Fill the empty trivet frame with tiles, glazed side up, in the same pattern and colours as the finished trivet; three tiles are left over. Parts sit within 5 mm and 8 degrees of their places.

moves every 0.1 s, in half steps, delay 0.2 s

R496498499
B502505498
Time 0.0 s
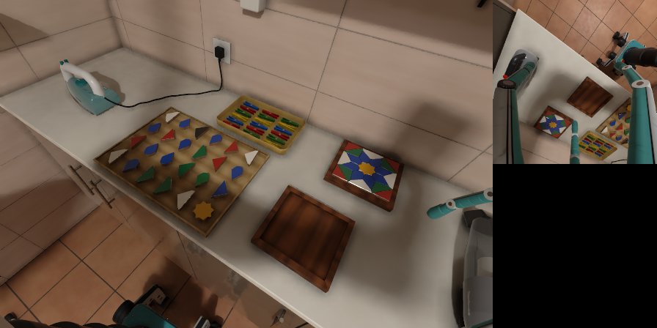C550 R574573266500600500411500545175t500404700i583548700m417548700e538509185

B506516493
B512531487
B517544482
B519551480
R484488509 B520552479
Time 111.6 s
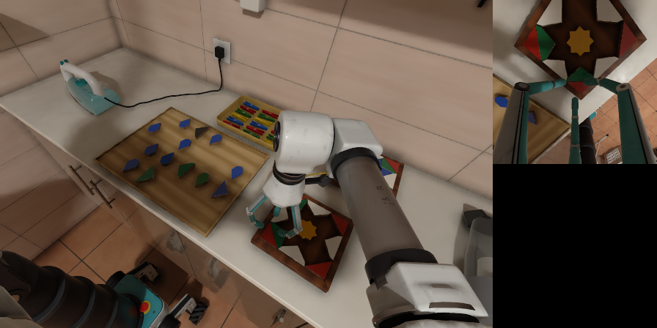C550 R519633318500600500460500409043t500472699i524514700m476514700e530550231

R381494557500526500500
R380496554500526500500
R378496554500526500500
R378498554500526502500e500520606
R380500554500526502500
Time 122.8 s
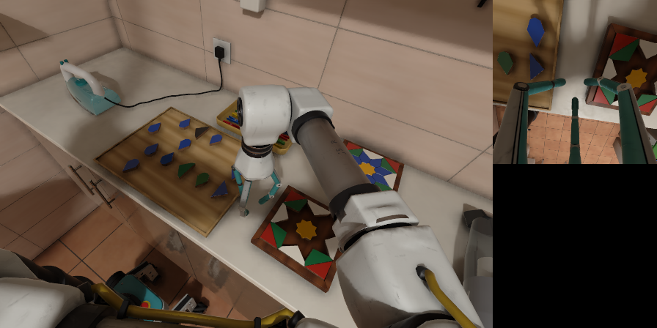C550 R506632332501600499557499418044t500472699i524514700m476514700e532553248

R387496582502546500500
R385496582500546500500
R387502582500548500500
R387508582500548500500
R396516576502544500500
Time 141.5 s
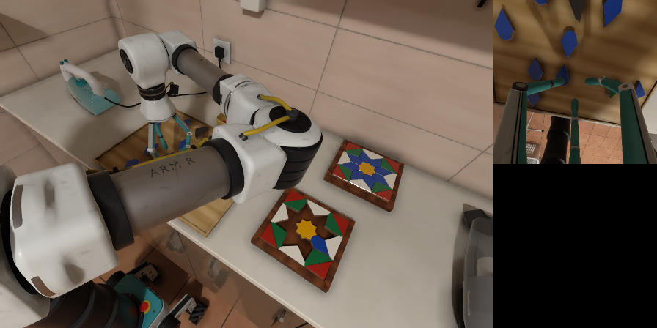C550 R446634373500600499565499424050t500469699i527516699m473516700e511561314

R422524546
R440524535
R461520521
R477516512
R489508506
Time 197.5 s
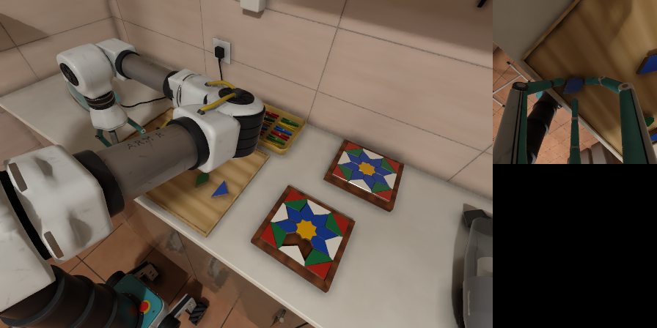C550 R420640368500600500598500478050t500469699i527515700m473516700e498565327

R498526500t500503500i497499500m503498500
R498522498t500505500i495498500m505497500
R496516497
Rt500505500i496497500m505497500
Rt500505500i496497500m505497500
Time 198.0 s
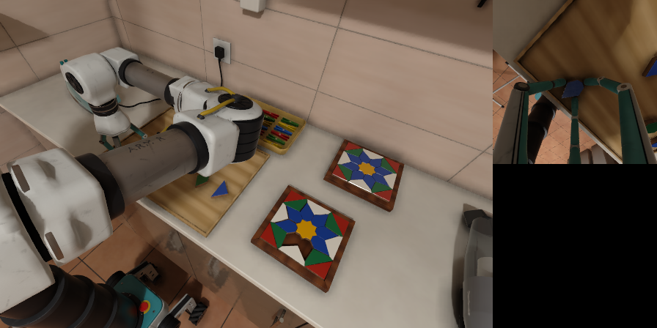C550 R420646368500600500598500478041t500473699i523514700m477513700e498568326

Rt500505500i496497500m505497500
Rt500501500i498499500m502499500
Rt500505499i493496498m507496498
R498496500t500506498i492495497m507496497
R498482500
R500466498
R512452492500502500500
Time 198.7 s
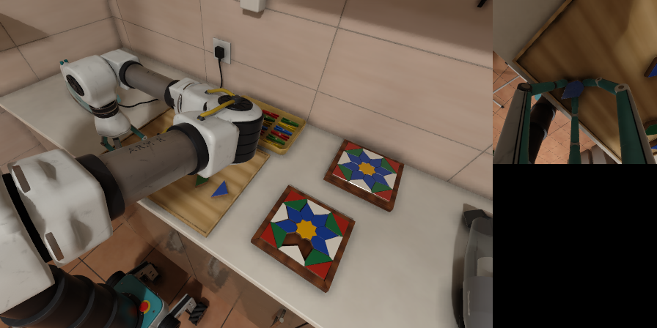C550 R420646368500600500598500478035t500476700i521513700m480511700e498568326

R530448483500504500500
R554450472500506500500
R575458461500508500500
R591468450498510500500
R605478443498512500500
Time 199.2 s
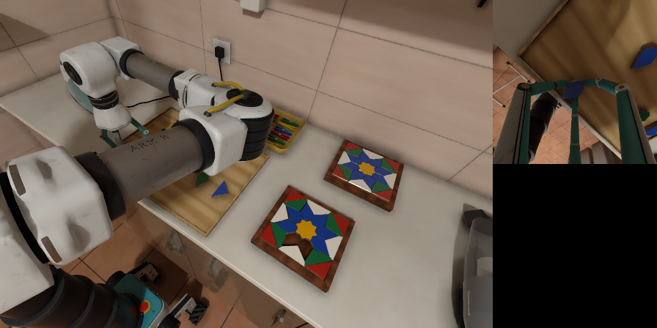C550 R428635364500600500597500475035t500476699i521513699m480511699e506562320

R613486440498512498500
R617494441500512498500
R617498441500510500500
R615500440498512500500
R614498438498512500500
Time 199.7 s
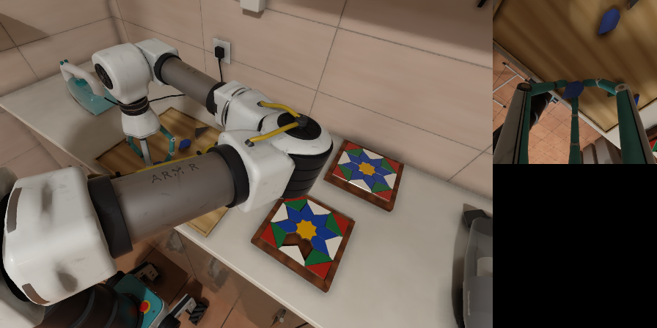C550 R451633353500600500595500468035t500476699i521513699m480511699e523559296

R616498439498512498500
R616498439498512498500e537476360
R614498438498512498500
R614498438498512500500i494494498
R614496438498512500500
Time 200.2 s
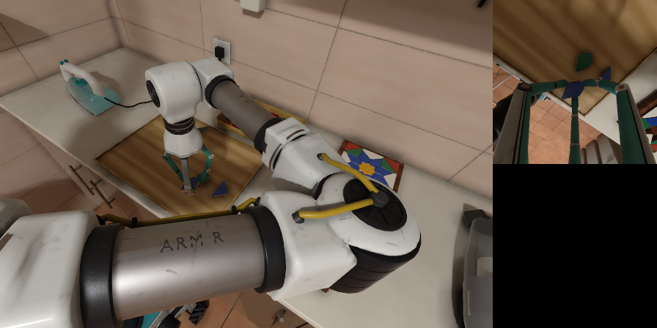C550 R477633340500600500591500459035t500476699i521513699m480511699e532555268

R616498439500512500500
R617498441500512498500
R615498440500510498500
R615498440500512498500
R615500440500512498500
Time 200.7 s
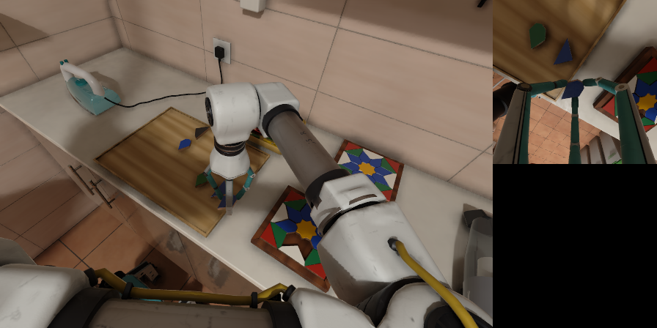C550 R506633325500600500587500451035t500476699i521512699m481511699e532551242

R615504442500512498500
R608510445498510498500
R597514451498510500500
R577518460500508500500i493495498m505496499
R557518470500506498500
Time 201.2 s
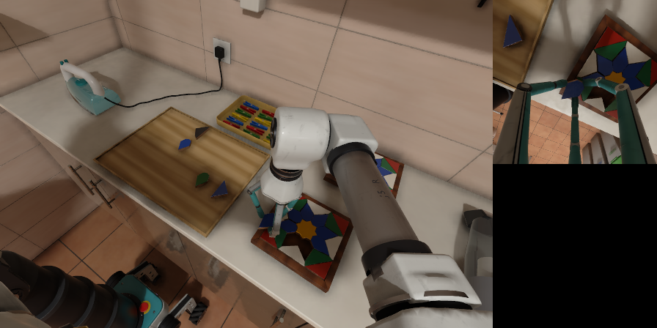C550 R528634314500600499583500444035t500476699i521512699m481511699e528549226

R535514478500504498500
R519508487
R507502495
hold
R498498500
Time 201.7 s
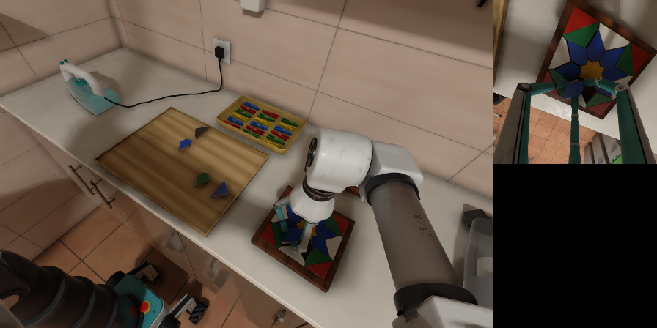C550 R539638309500600499581500441035t500476699i521512699m480511699e527549222

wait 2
R496502499
R496506501
R494508501500498500500
R496508501
R496506499
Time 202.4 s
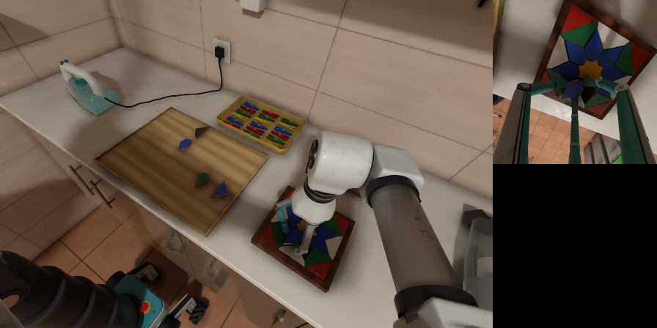C550 R539639309500600499581499441035t500476699i521512699m480511699e527549223

R496504499
R496502499
hold
hold
Rt500503499i497497499m503498499
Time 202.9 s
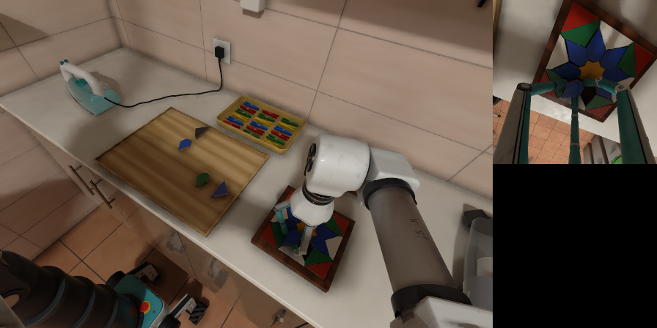C550 R539641309500600499581499442035t500476699i521512699m480511699e527549223

R496496499t500499500i500500501m500500501
Ri501501500m499501500
R498494500t500499500i502501500m498501500
R498490500t500498500m498501500
R498484500t500497500i502501500m497501500
R498480500t500496500i503501500m496503500
R498482500
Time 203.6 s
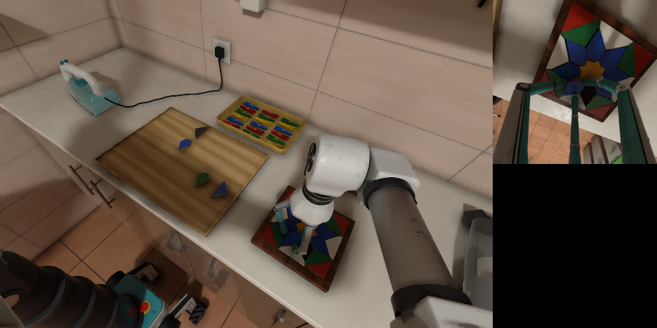C550 R539640309500600499581499442040t500473699i523514700m478512700e527549223

R498486500
hold
hold
hold
R486488512500506500500t500499500i501501500m498501500
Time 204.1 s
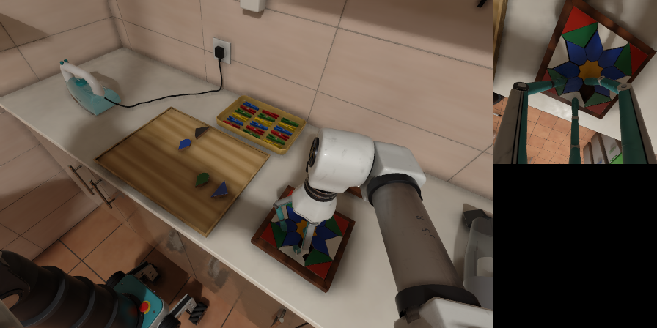C550 R539637309500600499581500442047t500470699i526515700m475515700e527548222

R473478525500512500500
R453474544500520500500t500499500e512498533
R440476560500526500500
R425482575500532500500
R416488586500536500500
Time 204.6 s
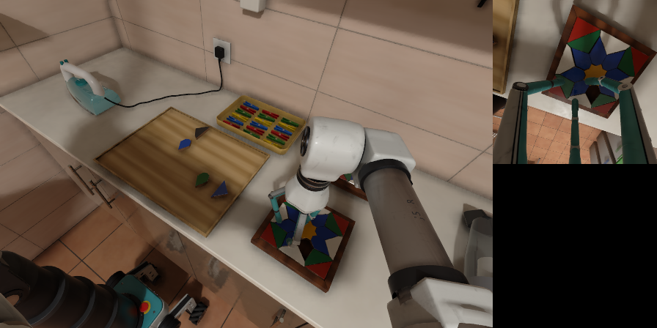C550 R533634315500600500575500434050t500469699i527515700m473516700e529548228

R409492593500540500500
R407494592500540500500
R407496592500540500500
R407498590500540500500e505512605
R409498591500542500500
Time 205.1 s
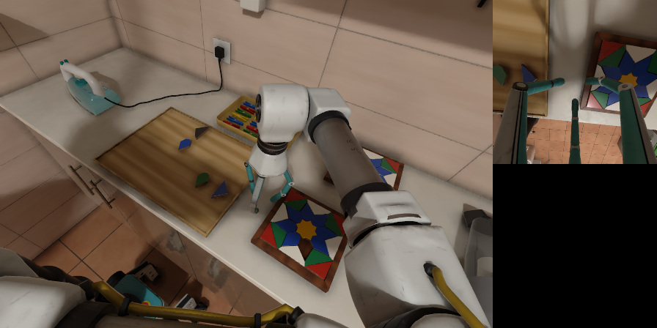C550 R512633337500600499550499413050t500469699i527515700m473516700e532552249

R409496593502542500500
R407498592502542500500
R407498590502542500500
R407498590500540498500
R407498590500540498500
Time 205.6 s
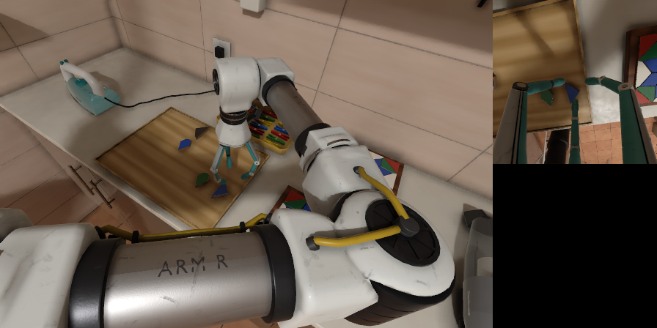C550 R493633357499600500520500402050t500469699i527515700m473516700e530555274

R407498592500540500500e460508613
R407498592500542500500
R407502590502542500500
R408508588502540498500
R415516584502538498500
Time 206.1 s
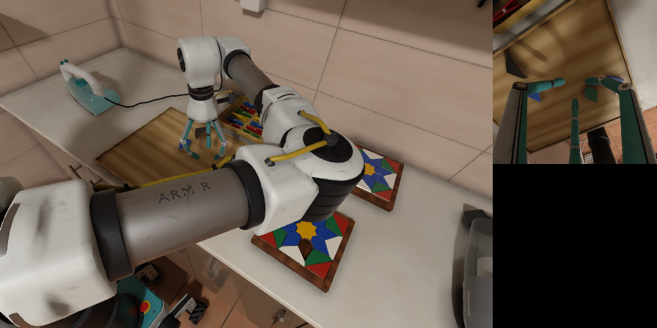C550 R473633377500600499489499401050t500469699i527515700m473516700e521558300

R423520575502534500500
R437524561502528500500
R451524546502520500500
R468522529502512500500
R481516517500508500500
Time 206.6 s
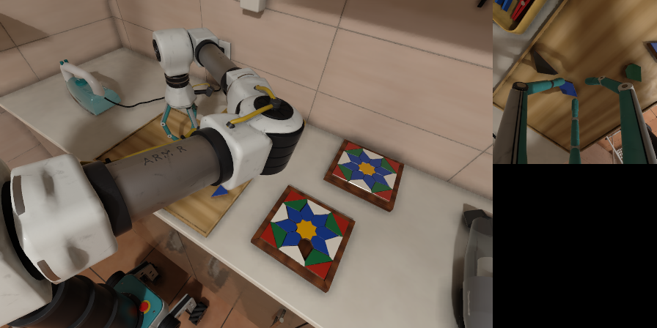C550 R459638391500600499468499405050t500469699i527515700m473516700e508561317

hold
R493502503
hold
hold
hold
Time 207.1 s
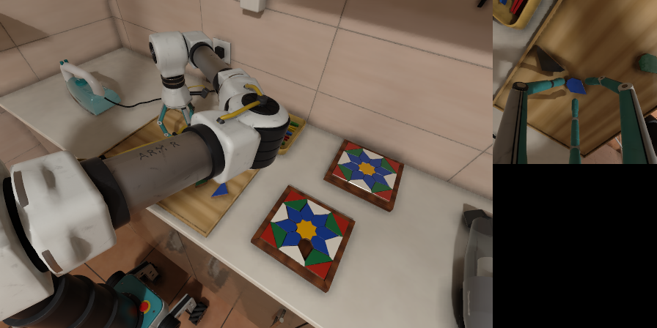C550 R457640393499600499465499406050t500469699i527515700m473516700e506563320

R498508500
R498516502
R496524501
R496522501t500503500i497498500m503498500
R496518499t500505500i495497500m505497500
R498514500t500505500
